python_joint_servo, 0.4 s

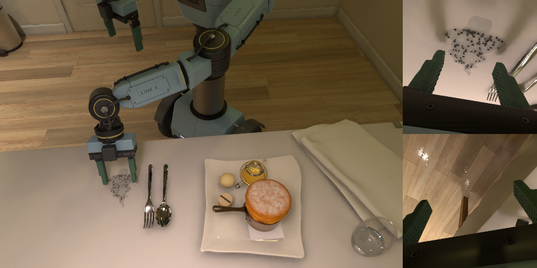R joints 97 4 -74 82 -85 107 -100, 419 40 240, 0 0 -100, 0 100 0, 110. L joints 79 15 -84 40 56 -76 75, 677 254 31, 31 31 -90, -71 71 0, 65. Torso joints 163. Camera 825 687 684, -47 -43 -77, -65 76 -2
right.servo_j([1.694, 0.072, -1.296, 1.435, -1.483, 1.867, -1.749])
right.gripper.move(0.110)
left.servo_j([1.381, 0.254, -1.466, 0.704, 0.972, -1.334, 1.311])
left.gripper.move(0.065)
torso.move(0.163)

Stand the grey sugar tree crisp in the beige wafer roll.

left.servo_j([1.362, 0.230, -1.464, 0.654, 0.964, -1.303, 1.298])
